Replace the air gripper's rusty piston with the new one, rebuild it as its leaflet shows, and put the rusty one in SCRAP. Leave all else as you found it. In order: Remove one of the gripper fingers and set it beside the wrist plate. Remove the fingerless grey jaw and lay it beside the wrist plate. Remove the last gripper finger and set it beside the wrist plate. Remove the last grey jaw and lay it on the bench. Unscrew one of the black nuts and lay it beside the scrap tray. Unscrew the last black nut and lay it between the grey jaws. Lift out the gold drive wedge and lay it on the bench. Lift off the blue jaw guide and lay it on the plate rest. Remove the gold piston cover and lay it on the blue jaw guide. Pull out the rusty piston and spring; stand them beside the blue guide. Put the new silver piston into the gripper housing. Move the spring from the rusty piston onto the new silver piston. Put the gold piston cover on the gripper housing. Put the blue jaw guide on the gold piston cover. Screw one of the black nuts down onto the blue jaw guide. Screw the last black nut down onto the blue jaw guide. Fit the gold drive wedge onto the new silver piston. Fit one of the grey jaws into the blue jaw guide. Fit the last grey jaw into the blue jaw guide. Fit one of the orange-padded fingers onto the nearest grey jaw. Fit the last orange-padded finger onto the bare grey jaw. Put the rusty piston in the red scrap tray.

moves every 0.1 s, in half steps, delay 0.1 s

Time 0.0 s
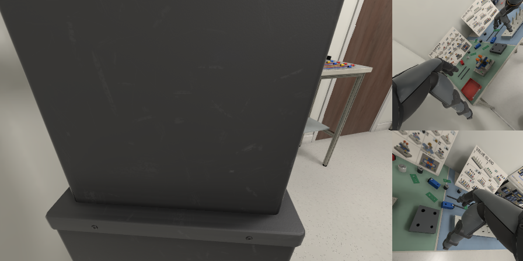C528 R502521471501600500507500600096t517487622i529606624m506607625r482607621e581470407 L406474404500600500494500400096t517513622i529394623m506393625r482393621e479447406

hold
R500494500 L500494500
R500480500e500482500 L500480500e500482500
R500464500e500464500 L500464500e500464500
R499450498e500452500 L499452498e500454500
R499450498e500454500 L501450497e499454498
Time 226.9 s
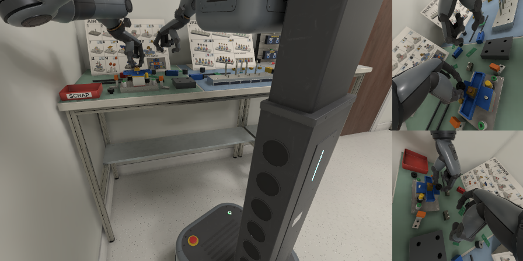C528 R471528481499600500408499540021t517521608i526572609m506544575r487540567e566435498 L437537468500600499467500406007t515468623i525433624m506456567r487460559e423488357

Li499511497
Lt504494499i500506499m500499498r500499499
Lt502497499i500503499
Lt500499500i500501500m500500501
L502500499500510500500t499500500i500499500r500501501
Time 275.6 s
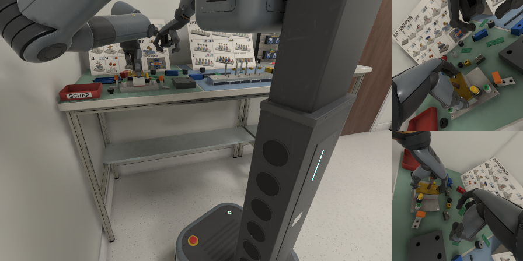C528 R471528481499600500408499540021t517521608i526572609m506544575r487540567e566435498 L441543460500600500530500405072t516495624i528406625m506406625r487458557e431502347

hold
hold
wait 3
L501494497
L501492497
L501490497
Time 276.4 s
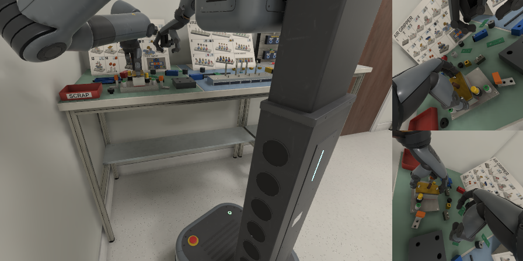C528 R471528481499600500408499540021t517521608i526572609m506544575r487540567e566435498 L441542460500600500530500405076t516497624i528405624m506404625r487458557e431501347

L501490497
L501488497
L501486497
L501486497t504469497r500499500
L499486498
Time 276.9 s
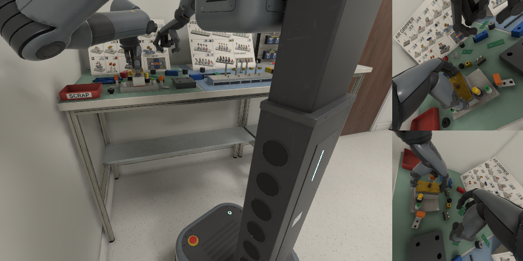C528 R471528481499600500408499540021t517521608i526572609m506544575r487540567e566435498 L441540460500600500530500405076t516497624i528405624m506404625r487458557e431501348

hold
L500494500
hold
hold
hold
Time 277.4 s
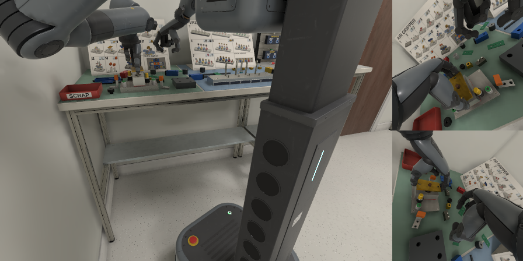C528 R471528481499600500408499540021t517521608i526572609m506544575r487540567e566435498 L441539460500600500530500405076t517497624i528405624m506405625r486457557e431500348

L502498499
hold
hold
L500488500
L500478500
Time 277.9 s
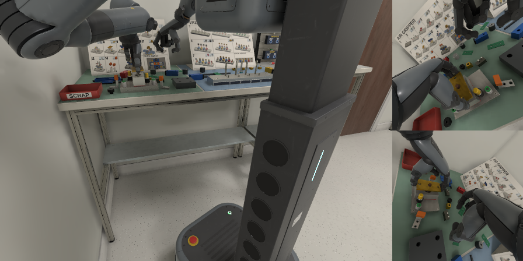C528 R471528481499600500408499540021t517521608i526572609m506544575r487540567e566435498 L441538460500600500530500405076t517497624i528405624m506405625r486457557e430500348

L500468500e488482503
L498468501
L486474508t502469497m500517498
L469488515
L445502529
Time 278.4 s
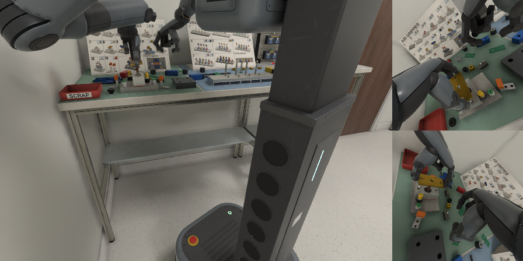C528 R471528481499600500408499540021t517521608i526572609m506544575r487540567e566435498 L439532461500600500530500405076t517497624i528405624m506405625r486457557e428497350

L424514540
L406526550502502499500
L397536554
L397542554
L402544551
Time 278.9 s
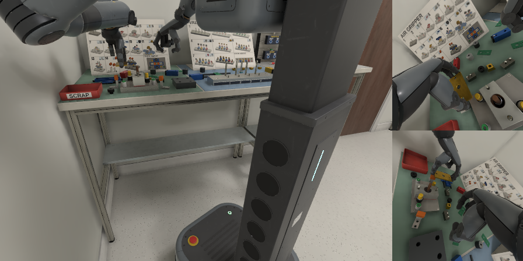C528 R471528481499600500408499540021t517521608i526572609m506544575r487540567e566435498 L417538473501600499529499404076t517498624i528405624m506405624r486457557e427496361

L418546543
L438544532
L460542519
L478536509
L493528503
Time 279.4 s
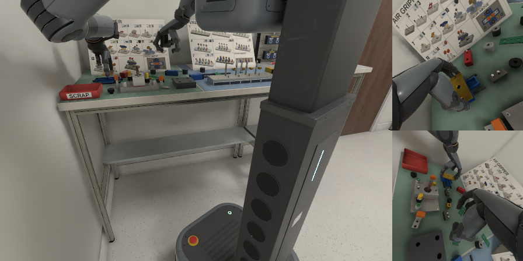C528 R471528481499600500408499540021t517521608i526572609m506544575r487540567e566435498 L400549483501600499529499404076t517498624i528405624m506405624r486457557e429496372

L498518501
L500508500501500502500
L500502500
hold
hold
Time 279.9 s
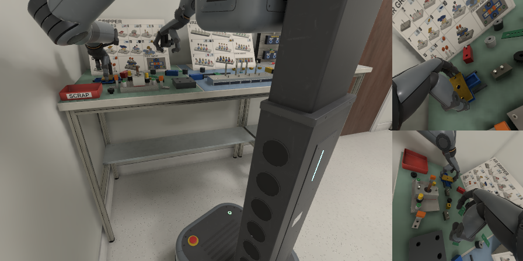C528 R471528481499600500408499540021t517521608i526572609m506544575r487540567e566435498 L399553483500600500529500404076t517498624i528405624m506405624r486457557e430497373

L502502499
L502504499
hold
Lt501469498m500515499
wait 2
L500504500t501484500i499508501m500508500
Lt501500500i500499500m500501500
Lt501501500m500499500
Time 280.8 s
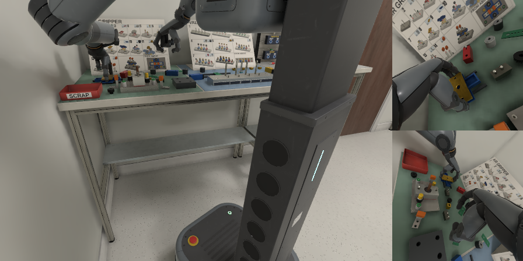C528 R471528481499600500408499540021t517521608i526572609m506544575r487540567e566435498 L399553483500600500529500404078t516499623i528405625m506405624r486457557e430497373

Lt501501500i500498500m500498500
Lt500501500i500498500m500498500
Lt500502500i500497500m500498500
Lt500509499i500496500m500493500r500501504
Lt501508500i500497501r500501505
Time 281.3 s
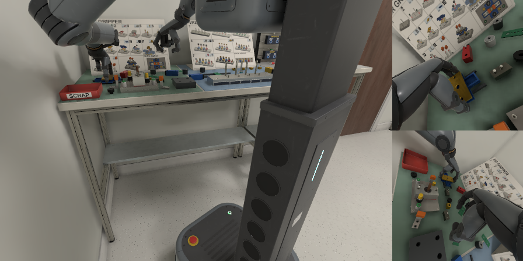C528 R471528481499600500408499540021t517521608i526572609m506544575r487540567e566435498 L399554483500600500529500404087t516504623i528400624m506401624r486457557e430497373

Li500497500m500497500r500501505
Li500499500r500501505
Lr500501504
Lr500501504
L500492500
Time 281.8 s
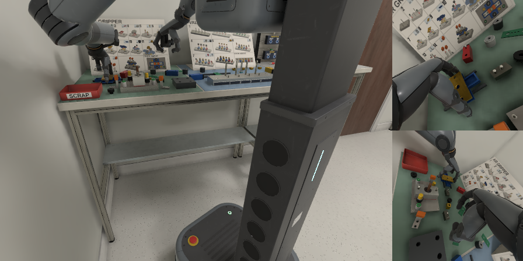C528 R471528481499600500408499540021t517521608i526572609m506544575r487540567e566435498 L399554483500600500529500404095t517509623i529398625m506397624r487459565e430497373

L500480500
L507466495t500492500i499506500m500506500
L521454489t500487500i499512500m500512500
L543450478503500501500t500487500i499511500m500513500e487490458
L567450464t500488500i499511500m500512500
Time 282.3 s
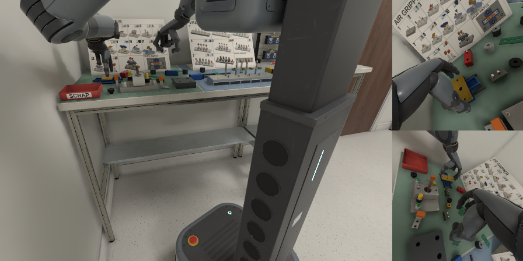C528 R471528481499600500408499540021t517521608i526572609m506544575r487540567e566435498 L403544481499600501529501404073t517498623i528409625m506408624r487459566e428495368

L590458450504500500500t500487500i499512500m500512500
L604464444505500502500t500487500i499511500m500512500
L607470445504500500500t500489500i499511500m500512500
L600472448504500500500t500499500i500503500m500504500
L586478456504500500500t500495499i500504499m500503499r500500499
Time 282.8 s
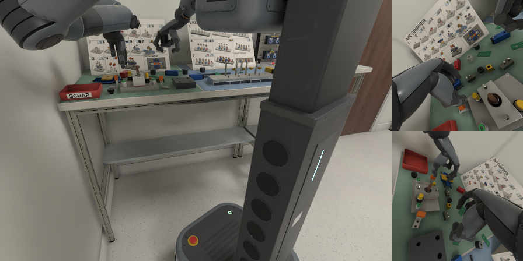C528 R471528481499600500408499540021t517521608i526572609m506544575r487540567e566435498 L429534467498600507529507405041t517482624i526424625m506425624r487459566e429498350

L570484465t500501500i500503500m500502500r500501500
L552488474502500499500t500497500i500505500m500504500
L534492482t500497500r500500501
L520496490t500498500i500501500m500501500
Lt500487498i500506499m500505499r500499498
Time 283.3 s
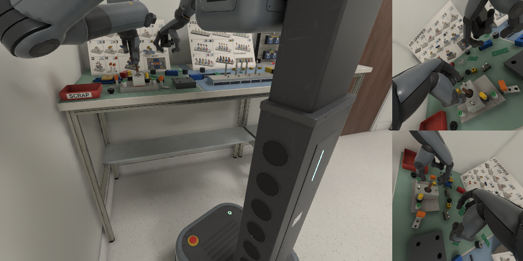C528 R471528481499600500408499540021t517521608i526572609m506544575r487540567e566435498 L441531460497600509529509405034t517479623i526428625m506428624r487460567e431500344

L502500499t500499500i500501500m500501500r500499500
Lt500495500i500503500m500503500r500500499
Lt500504501i500497500m500498501r500501501
Li500498500
Lr500500501
hold
